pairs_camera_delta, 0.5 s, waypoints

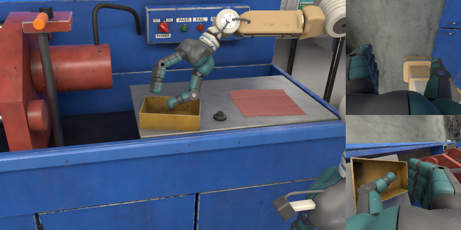R -24 -67 994, -67 74 -5, -72 -66 -20, 36, tips 0 -37 180, 43 24 184, 14 24 184, -14 24 184, -43 24 184. L 239 237 519, -1 89 46, -20 -45 87, 156, tips 0 97 180, 43 -93 183, 14 -93 183, -14 -93 183, -43 -93 183. Camera 495, 1 -89 -46

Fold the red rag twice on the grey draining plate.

R: position x=+72 y=-21 z=+2 rotation rx=+26.1 ry=-20.5 rz=-6.9 grip=+6 thumb thumb_x=+0 thumb_y=+1 thumb_z=+0 index index_x=+0 index_y=+9 index_z=+0 middle middle_x=+0 middle_y=+9 middle_z=+0 ring ring_x=+0 ring_y=+9 ring_z=+0 little little_x=+0 little_y=+9 little_z=+0 | L: position x=+0 y=+0 z=+0
